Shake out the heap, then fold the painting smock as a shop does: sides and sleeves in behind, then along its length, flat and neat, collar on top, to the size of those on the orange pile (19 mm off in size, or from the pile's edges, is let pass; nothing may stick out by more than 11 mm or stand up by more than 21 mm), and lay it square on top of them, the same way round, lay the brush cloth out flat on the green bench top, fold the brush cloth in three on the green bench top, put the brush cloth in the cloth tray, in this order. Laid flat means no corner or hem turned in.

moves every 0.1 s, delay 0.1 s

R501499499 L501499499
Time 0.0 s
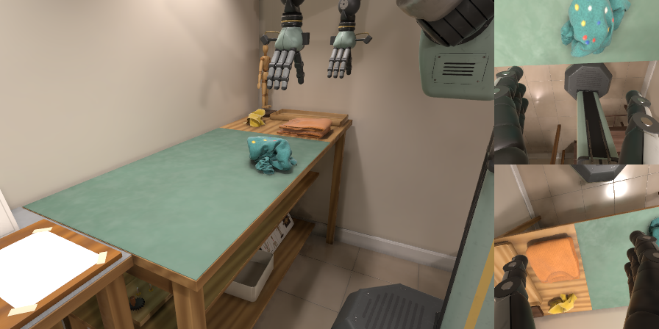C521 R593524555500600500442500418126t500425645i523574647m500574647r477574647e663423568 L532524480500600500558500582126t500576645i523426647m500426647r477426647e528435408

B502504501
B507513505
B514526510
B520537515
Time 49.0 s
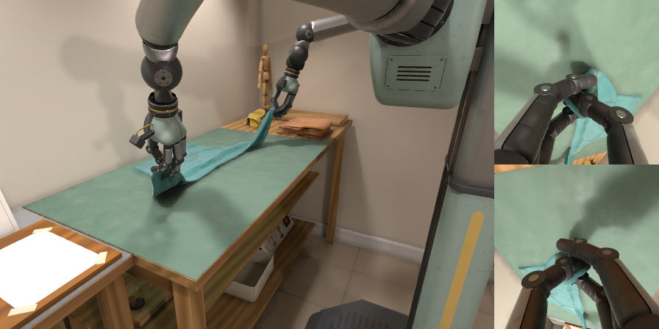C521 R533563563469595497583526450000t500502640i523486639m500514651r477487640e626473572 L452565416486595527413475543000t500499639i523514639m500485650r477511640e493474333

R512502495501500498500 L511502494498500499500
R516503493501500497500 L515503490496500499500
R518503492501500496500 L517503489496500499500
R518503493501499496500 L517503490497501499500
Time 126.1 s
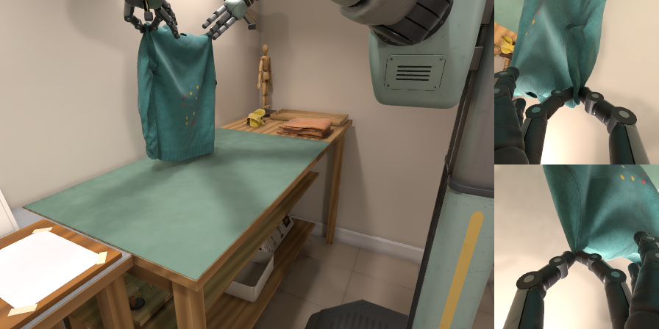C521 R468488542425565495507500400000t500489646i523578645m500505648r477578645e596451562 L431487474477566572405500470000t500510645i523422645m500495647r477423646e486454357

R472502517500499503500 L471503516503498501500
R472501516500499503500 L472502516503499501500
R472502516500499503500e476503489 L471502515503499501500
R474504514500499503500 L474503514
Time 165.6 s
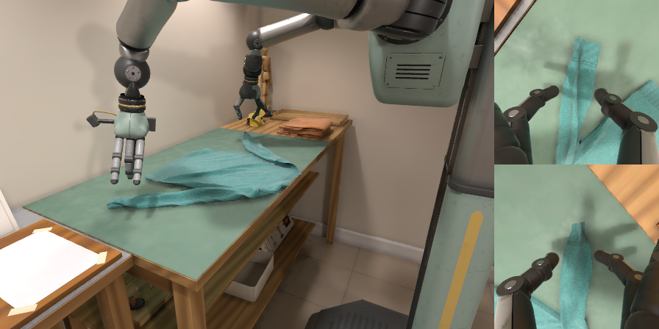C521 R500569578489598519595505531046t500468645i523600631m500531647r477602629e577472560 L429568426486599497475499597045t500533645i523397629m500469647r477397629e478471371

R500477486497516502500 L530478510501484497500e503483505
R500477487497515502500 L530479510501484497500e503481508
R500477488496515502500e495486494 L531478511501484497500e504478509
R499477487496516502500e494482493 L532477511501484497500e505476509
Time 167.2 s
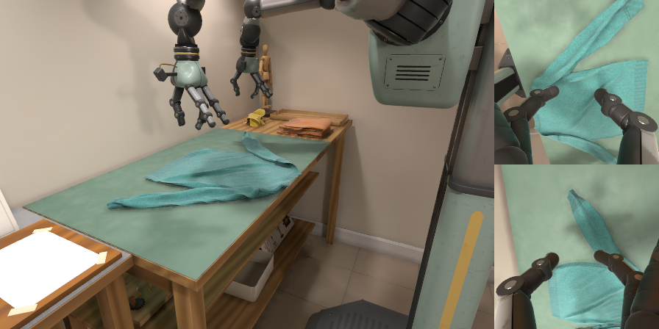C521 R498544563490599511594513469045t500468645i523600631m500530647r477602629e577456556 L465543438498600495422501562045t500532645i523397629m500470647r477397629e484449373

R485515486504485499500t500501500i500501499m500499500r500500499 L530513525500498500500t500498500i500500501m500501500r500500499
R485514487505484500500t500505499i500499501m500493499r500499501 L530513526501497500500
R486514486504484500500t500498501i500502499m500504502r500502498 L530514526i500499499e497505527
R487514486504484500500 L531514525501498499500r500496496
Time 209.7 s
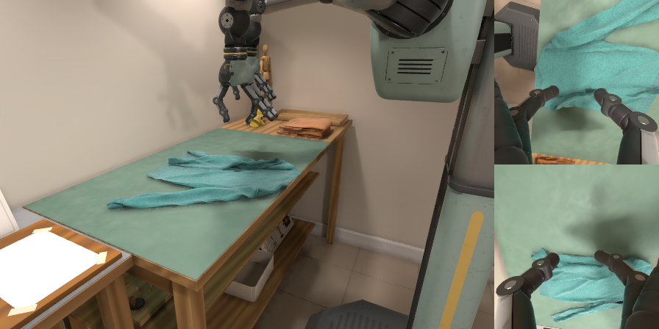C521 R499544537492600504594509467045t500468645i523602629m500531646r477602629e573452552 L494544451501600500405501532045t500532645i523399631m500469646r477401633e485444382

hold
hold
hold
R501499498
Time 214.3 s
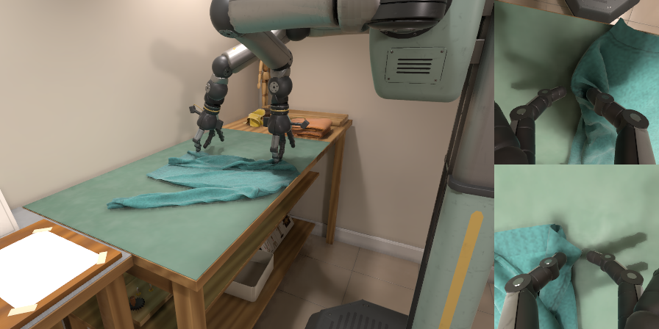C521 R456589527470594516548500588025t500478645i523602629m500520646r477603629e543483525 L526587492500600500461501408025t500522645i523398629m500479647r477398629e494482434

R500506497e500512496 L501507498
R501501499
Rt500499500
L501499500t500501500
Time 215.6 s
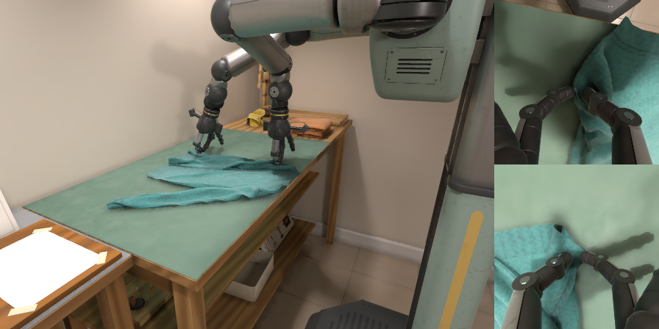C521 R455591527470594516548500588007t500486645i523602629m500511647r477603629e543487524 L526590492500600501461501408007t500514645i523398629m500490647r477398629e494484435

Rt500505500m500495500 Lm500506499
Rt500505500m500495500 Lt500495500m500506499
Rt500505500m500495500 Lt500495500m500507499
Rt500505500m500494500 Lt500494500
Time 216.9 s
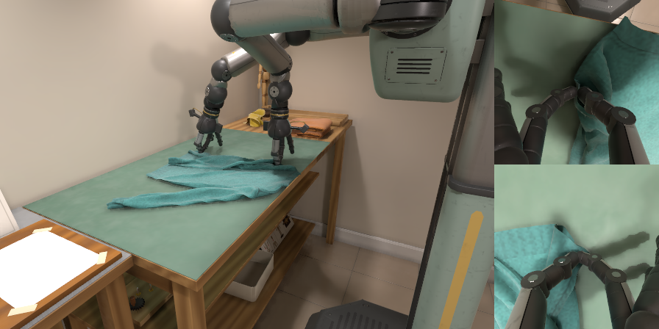C521 R455591527470594516548500588000t500495645i523596635m500505648r477596635e543487524 L526590492500600501461501408000t500510646i523408638m500494648r477408638e494484435

Ri500493504r500495504 Li500507504r500507504
Ri500493504r500494503 Li500507504r500507504
Ri500494503r500497502 Li500504502r500504502
Ri500495503r500500499 Li500503502r500503501
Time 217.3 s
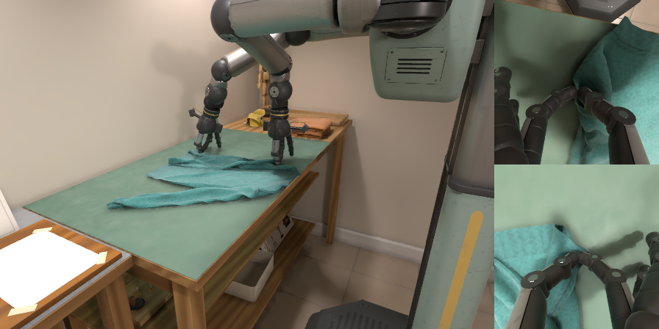C521 R455591527470594516548500588000t500495645i523587640m500505648r477589640e543487524 L526590492500600501461501408000t500510646i523416643m500494648r477416643e494484435

Ri500495503 Li500503501r500503501
Lr500503501
Ri500496502 Li500501500r500503501
R499495499i500496502 L501495497501500500500i500502501
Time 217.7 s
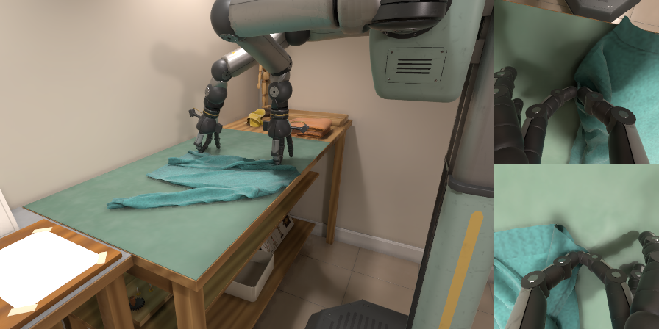C521 R455591527470594516548500588000t500495645i523582643m500505648r477584643e543487524 L526590492500600501461501408000t500510646i523420645m500493648r477420644e494484435

R495486499 L502487494504500498500
R492480498 L503481492506500497500
R493479496r500505497 L503480490506500497500
R495483496 L502484491504500497500
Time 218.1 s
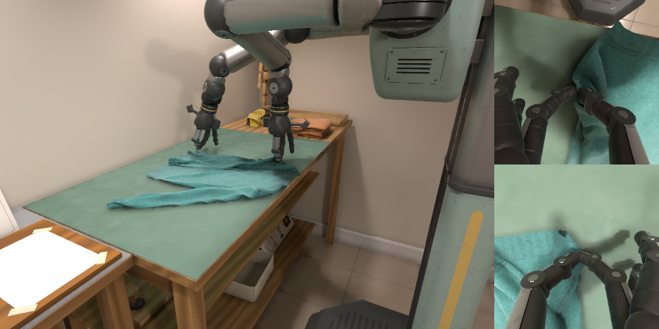C521 R453587527469594516548500588000t500495645i523578645m500505648r477584643e542484522 L527586491502600504461505408000t500509646i523422645m500494648r477422645e491482429

R498490498 L501491496
R501497500t500504498i500508496m500492496r500507495
Ri500513493r500508494 L501500500500500500500
Rt500506497i500514492m500489494r500508494 L501500500
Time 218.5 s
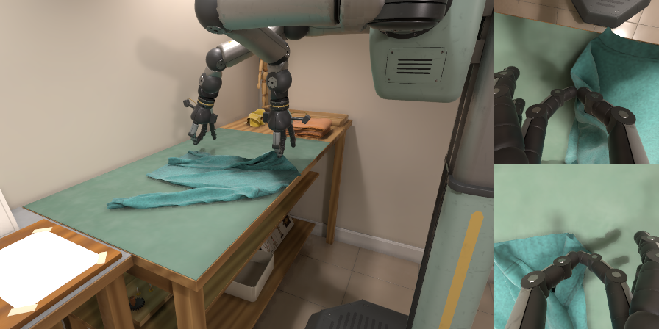C521 R451582526470594516548500588000t500495645i523579644m500505648r477589640e541482521 L527581488505599509461511408000t500509645i523422645m500493648r477422645e488480425

Rt500514493i500508495m500476486 L501499499
Rt500518490i500502499m500471482r500504497
Rt500520488i500497502m500468479r500501499
Rt500521488i500495503m500467478r500499500
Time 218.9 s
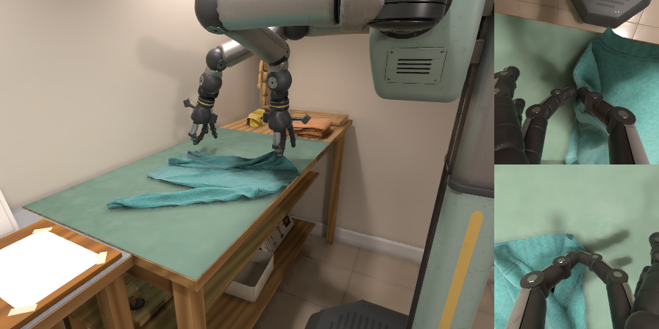C521 R451582526470594516548500588000t500494645i523591638m500506647r477594637e541482521 L527581488505599509461511408000t500509645i523422645m500493648r477422645e488480424

Rt500522487i500494503m500464476
Rt500523486i500495503m500463474r500500499
Rt500522487i500496503m500464475r500502499
Ri500497502m500465476
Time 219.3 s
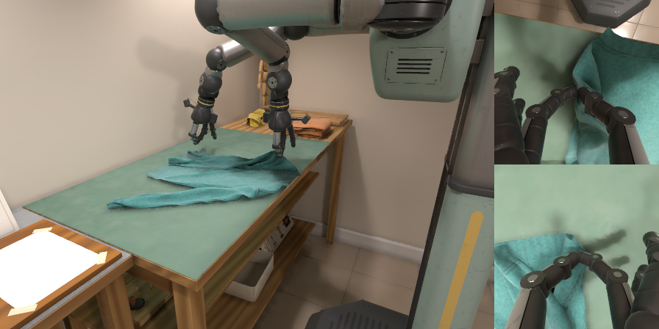C521 R451582526470594516548500588000t500495644i523585641m500506647r477589640e541482521 L527581488505599509461511408000t500509645i523422645m500493648r477422645e488480424

hold
hold
hold
Rr500501499
hold
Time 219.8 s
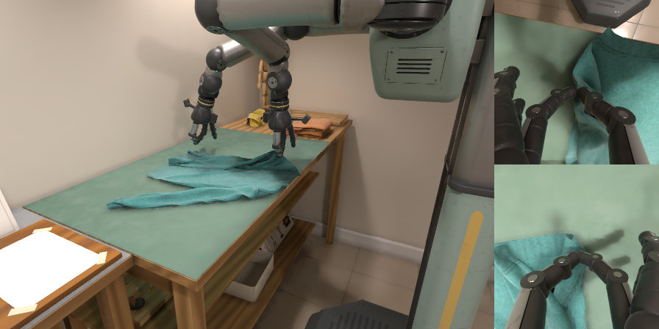C521 R451582526470594516548500588000t500495644i523582643m500506647r477590639e541482521 L527581488505599509461511408000t500509645i523422645m500493648r477422645e488480424

hold
hold
hold
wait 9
R505500500t500519489i500501499m500468479 L506503507499500501500e507499513
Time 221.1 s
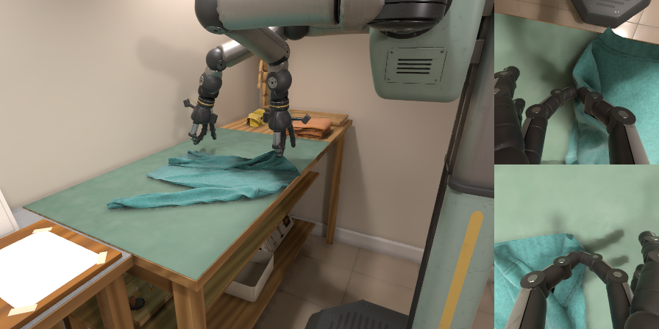C521 R451582526470594516548500588000t500495644i523582643m500506647r477587641e541482521 L527581488505599509461511408000t500509645i523422645m500493648r477422645e488480424

R508501500t500504496i500509495m500485490 L511507514497500502500
R509501501t500486500i500516490m500508498r500511492 L514508518496500503500
R509501501t500480501i500516489m500519500 L514508518496500503500
R508500501t500481501i500512491m500519501 L513507517496500502500
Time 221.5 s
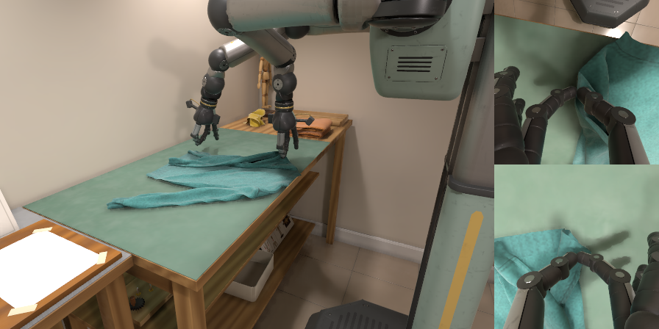C521 R454583526470594516548500588000t500490644i523593637m500508645r477591638e542481523 L531584494503600505461505408000t500509645i523422645m500493648r477422645e493481433

R507501500i500507494 L511506515496500502500
R505500500r500504496 L507501506
Rr500504496 L503495497
L500493492
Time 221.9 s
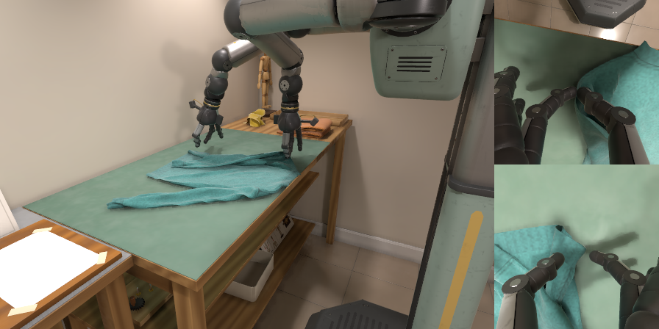C521 R456583527469594516548500588033t500474645i523602630m500525647r477598633e544481526 L535586499500600500461500408000t500509645i523422645m500493648r477422645e501483442

Rr500507494 L500493492
L501495495
Rr500504496 L501498498
hold
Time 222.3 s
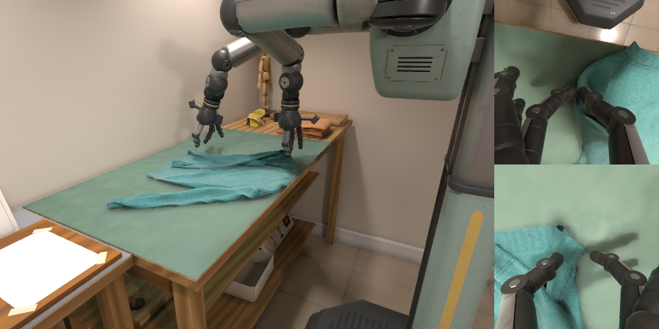C521 R456583527470594516548500588034t500474645i523602629m500525647r477602629e544481526 L535584497500600500461501408000t500509645i523422645m500493648r477422645e499482441

Rr500501499
R501499499500501500500r500504496
R503498501498507501500r500504496 L499499496503500499500
R504496502495513501500 L498498494505500497500
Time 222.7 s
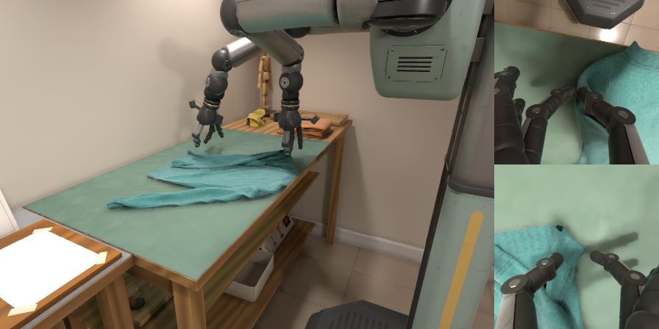C521 R456583527470594516550501587034t500474645i523602629m500525647r477601631e544481526 L535584497501600501461501408000t500509645i523422645m500493648r477422645e499482441

R505496503494516501500r500503497 L498497492506500497500
R505497502495516502500 L498496492506500497500
R506496502495516502500 L498496493506500496500
R505496502495516502500 L498497494506500496500
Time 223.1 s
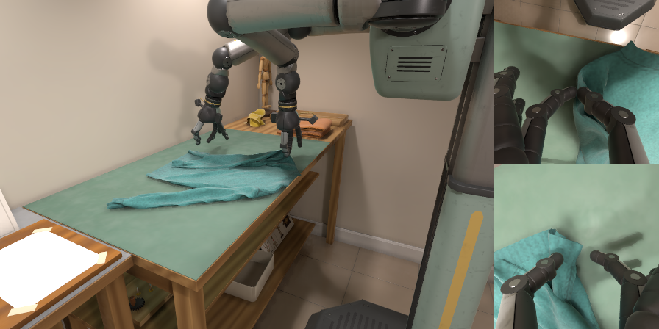C521 R458582528471594516569509572034t500474645i523602629m500525647r477600631e545482529 L534583494505599510461511408000t500509645i523422645m500493648r477422645e493482433

R505496503495516502500 L498498493506500497500
R505496503494516501500 L498498493506500497500
R504496502494515502500 L498499493506500497500e489502479
R504497502494515503500 L498500492505500497500
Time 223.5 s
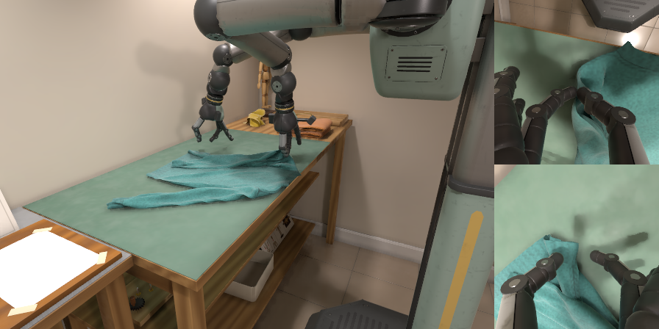C521 R460581530472595514584516552034t500474645i523602629m500525647r477600631e547482531 L533582492511598519462521410000t500509645i523422645m500493648r477422645e487484423

R504497502494515503500 L497501492505500497500
R503497501493515502500 L497501492505500497500
R503497500493515503500 L497501491506500497500
R504497500494515503500 L497501491506500497500
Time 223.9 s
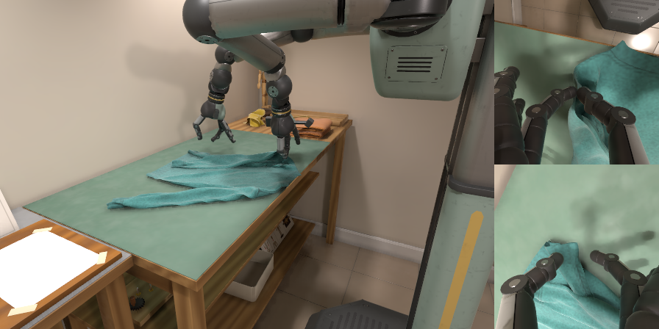C521 R461580531472595511593524529034t500474645i523602629m500525647r477600631e549484535 L531582489515595526463530412000t500509645i523422645m500493648r477422645e483485414

R504497501494515503500 L497501491505500497500
R503497501493515503500 L498501491505500497500
R503497501493515503500 L498501491505500497500
R503497501494515503500 L497501492505500498500
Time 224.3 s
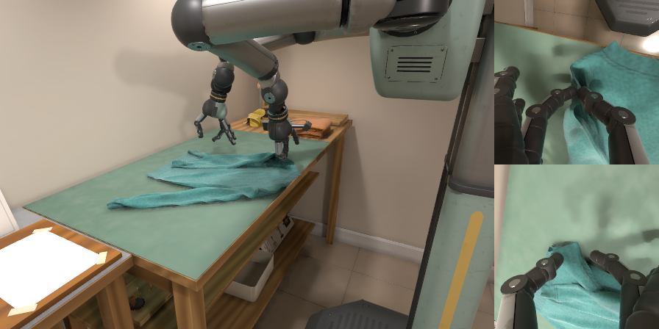C521 R462579531469595509595530504034t500474645i523602629m500525647r477600631e552486539 L530583485519592534465539415000t500509645i523422645m500493648r477422645e480489403

R502498500493514502500 L498502493505500498500
R502499500493514502500 L499503493504500498500
R502498501493515502500 L498503494503500498500
R502498501493515502500 L498503495503500498500
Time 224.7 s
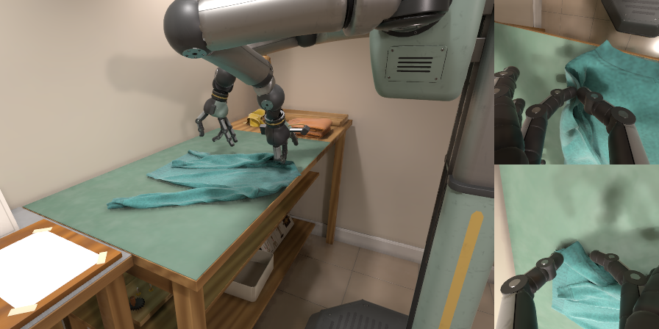C521 R463579531468594506592533480034t500474645i523602629m500525647r477600631e555488542 L529584482522589540466545417000t500509645i523422645m500493648r477422645e478492394

R502499501493515501500 L498503494
R502500501493515501500 L498503494503500499500
R502499501492515502500 L498503494503500499500
R502499500492514502500 L499503494503500498500
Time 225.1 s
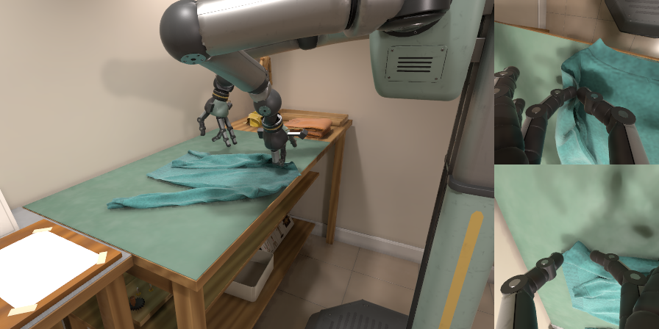C521 R463579532467594503584531455034t500474645i523602629m500525647r477600631e556491543 L527586480524587543467549419000t500509645i523422645m500493648r477422645e478494388

R502499500493514502500 L499503495503500498500
R502499501494514502500 L498503495503500499500
R501499501496509501500 L499502497
R501499500 Le499498500
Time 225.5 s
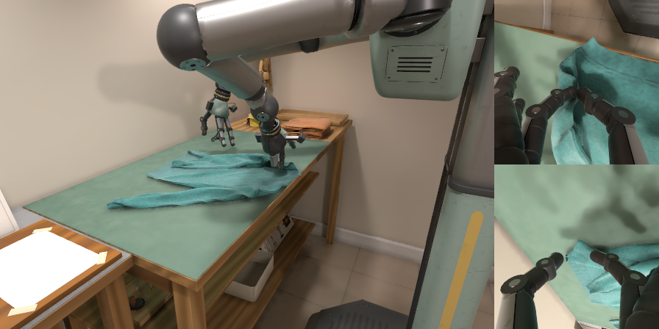C521 R463579532465594501572528436034t500474645i523602629m500525647r477600631e559493545 L526587478526585547468553421000t500509645i523422645m500493648r477422645e478496382

hold
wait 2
L501499499
hold
L502499499
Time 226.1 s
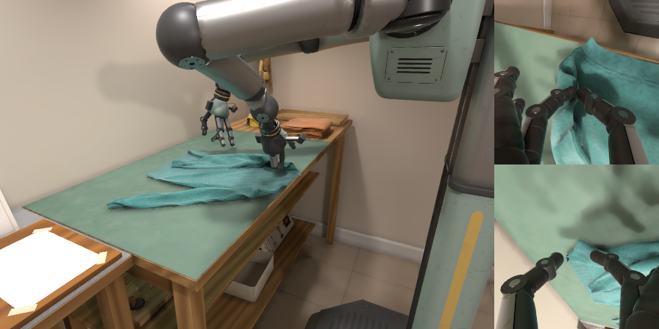C521 R463579532465594501571527435034t500474645i523602629m500525647r477600631e559494546 L527587478526585547468553421000t500509645i523422645m500493648r477422645e478496382

hold
hold
hold
R500500499496506500500t500503500m500496500r500502498 L500500500
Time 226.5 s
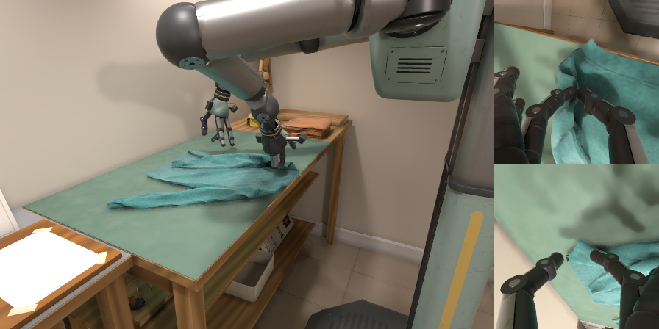C521 R463579532465594501571527435034t500474645i523602629m500525647r477600631e559494546 L527587478526585547468553421000t500509645i523422645m500493648r477422645e478496382

R499502499492513500500m500495499 L499500499
R499503499491515500500t500511497i500496503m500483494r500500499 L499500499
R499502498491515500500t500502500i500501500m500498500r500503497 L499500499
R499502498491515499500t500504499i500500501m500495499r500503497 L499500499
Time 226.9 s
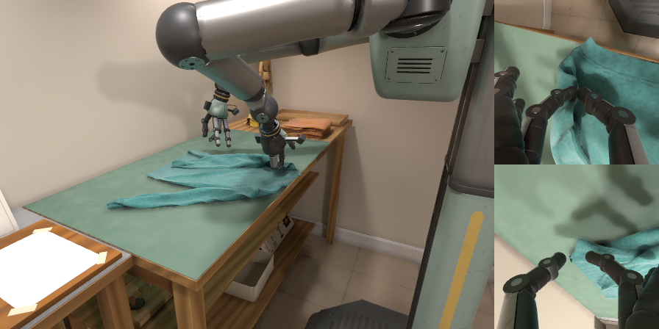C521 R462580532465593497558519421019t500479644i523601631m500515644r477598633e559496545 L526588477526585547468553421000t500509645i523422645m500493648r477422645e478496382

R499502499491515499500t500498501i500502498m500506503r500505496
R499502499491515500500r500502498 L500500498
R499502499491515500500r500503498 L499500498
R499502500491515500500r500504496 L499500499
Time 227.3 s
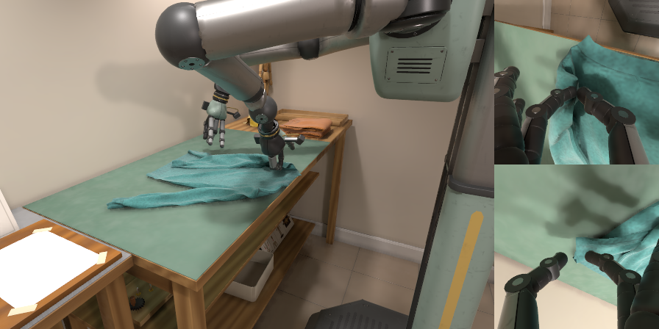C521 R461581531464593492538506408023t500479644i523599632m500519646r477599633e559499544 L525588477526585547468553421000t500509645i523422645m500493648r477422645e478496381

R499503499491515500500i500502498r500504496 L499500500
R500503499491515499500 L499500500
R499502499491515499500i500502498 L499500499
R499503498491515500500i500505496
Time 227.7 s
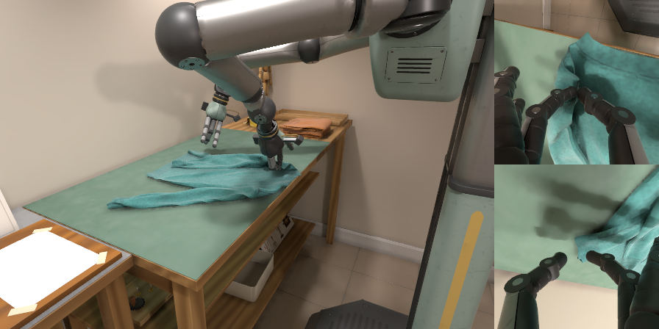C521 R460583531463592487515493401024t500478644i523598634m500520647r477602629e560503544 L525588477526585547468553421000t500509645i523422645m500493648r477422645e478496381

R500503499491515500500 L500500498
R500502499491515500500 L499500499
R499502499491514500500 L499500499
R499502499491514500500i500502498
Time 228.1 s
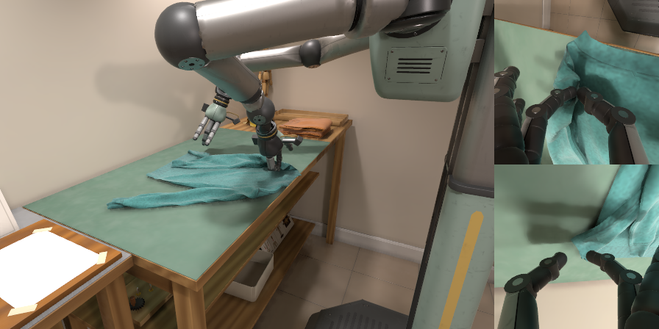C521 R459584530460590484492479403024t500478644i523601631m500520647r477602629e561506544 L524588477526585547468553421000t500509645i523422645m500493648r477422645e478496380

R499502498491515500500 L500500499
R499502498491515500500 L499501499
R500503498491515499500i500502498
R500502499491515499500 L499500499
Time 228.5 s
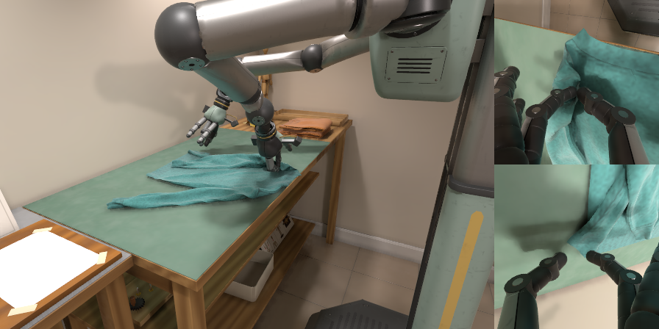C521 R458586530456588481470466411024t500478644i523601631m500520647r477602629e563510544 L523589476526585547468553421000t500509645i523422645m500493648r477422645e478496380

R500502499492514500500i500503497 L498500498
R500501500495508500500
hold
L501499500
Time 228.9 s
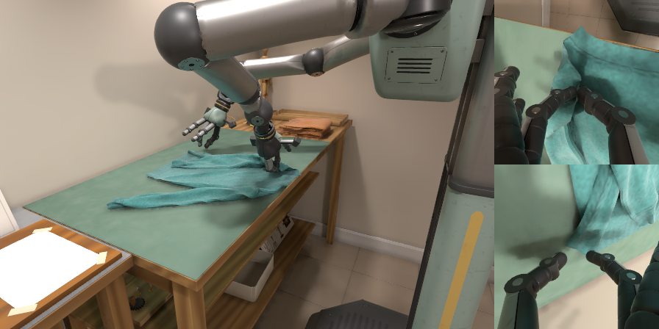C521 R458587530454586479456458421024t500478644i523601631m500520647r477602629e565514543 L523589476526585547468553421000t500509645i523422645m500493648r477422645e478496379

hold
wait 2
R499506497 Lt500473484i500498499m500541470r500498499
R497512494 Lt500489493i500488493m500521486r500489495
R497510492 Lt500508499i500486492m500494497r500480488
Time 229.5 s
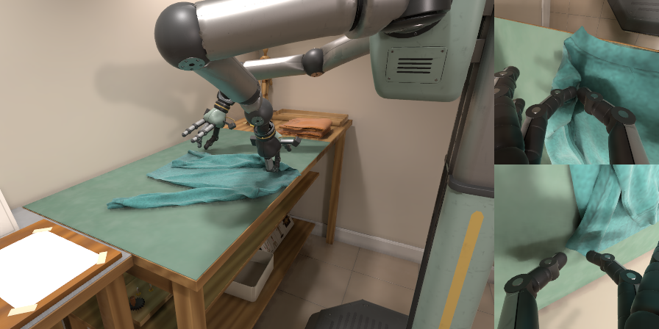C521 R457589529454586479457458420024t500478644i523600631m500520647r477602629e564514543 L523589476526585547468553421000t500509645i523422645m500493648r477421644e478496379

R496502492 Lt500515500i500480487m500484499
R497500492 Lt500518500i500484489m500482499r500487491
R497500492t500499501 Lt500513501m500486501r500491493
R498500495 Lt500506500i500495496m500494500
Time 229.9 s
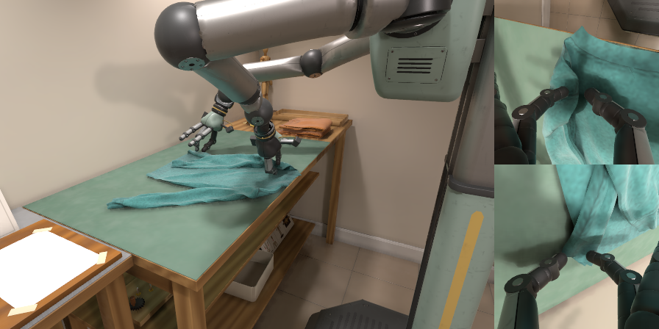C521 R455590526454586479457458420024t500479644i523600631m500520647r477602629e562515540 L523589476526585547468553421024t500522645i523400632m500479646r477401632e478496379

Lm500499500
R501500499t500498501
Lt500503501
hold
hold
Rt500497501
Lt500504501
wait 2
R504500501 L499493497
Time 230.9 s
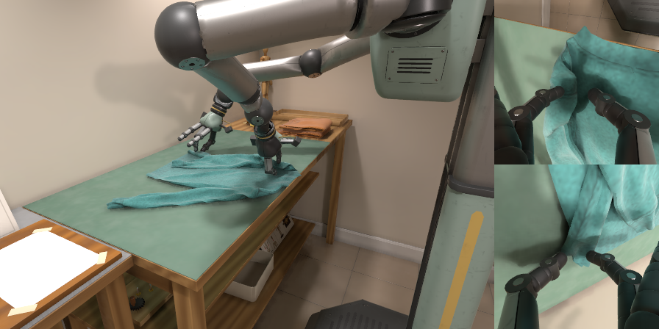C521 R454590525454586479457458420024t500479645i523600631m500520647r477602629e561515539 L523589476526585547468553421029t500524644i523398630m500476646r477398630e478496379

R506499503t500497501 L498486494
R508498505 L498483494t500502500
R508498506 L498483495499500500500t500499500
R507500505t500497501 L494482495495502504500t500498500
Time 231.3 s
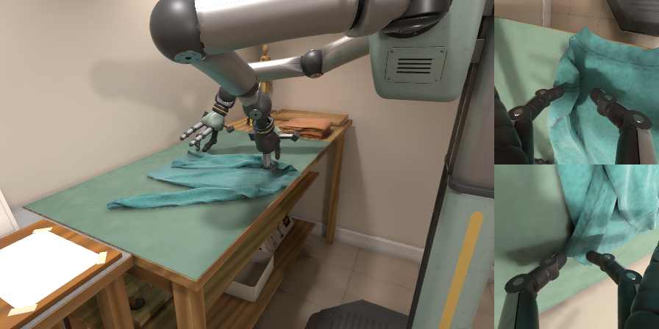C521 R456590526454586479457458420025t500477645i523600631m500520647r477602629e563515541 L521584474526585547468553421033t500527645i523398630m500476646r477398630e478493376

R507502504 L489480494492505507500e497471517
R508503504 L488479493490506509500
R508504503500501500500 L489480493490506509500
R506504502 L494488496493504505500
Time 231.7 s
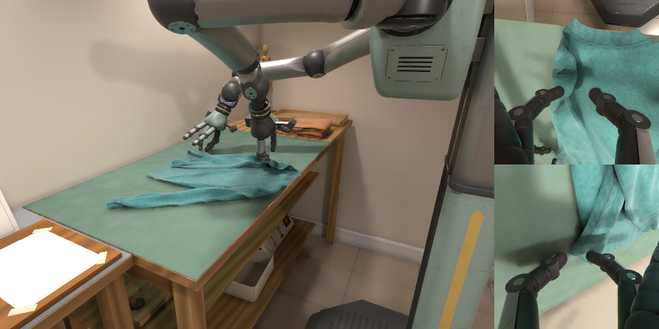C521 R459590528453586479457458420023t500479645i523600631m500520647r477602629e565515543 L516575471519592535458539418031t500525645i523398630m500476646r477398630e477482381

L499496498497501502500
Rt500494501
hold
Rt500493501
